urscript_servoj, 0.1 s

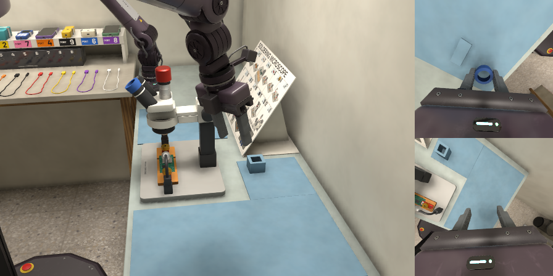R joints 86 33 -107 74 -59 -8 -84, 619 -199 266, 26 0 -97, 57 -81 15, 60. L joints 60 47 -123 50 -33 14 -135, 433 479 31, 0 0 -100, -88 -48 0, 39. Torso joints 885. Base. Camera 478 -889 655, 10 86 -49, 99 -12 -1
servoj([1.5005, 0.5714, -1.8665, 1.2900, -1.0336, -0.1411, -1.4739]) # right
rq_move(116) # right
servoj([1.0424, 0.8185, -2.1415, 0.8668, -0.5694, 0.2406, -2.3479]) # left
rq_move(164) # left
set_torso([0.885])
set_base([0.000, 0.000, 0.0000])

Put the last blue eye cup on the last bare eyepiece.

servoj([1.1367, 0.9078, -2.1450, 1.0139, -0.6287, 0.1884, -2.3568]) # left
rq_move(204) # left
set_base([0.000, 0.000, -0.0001])
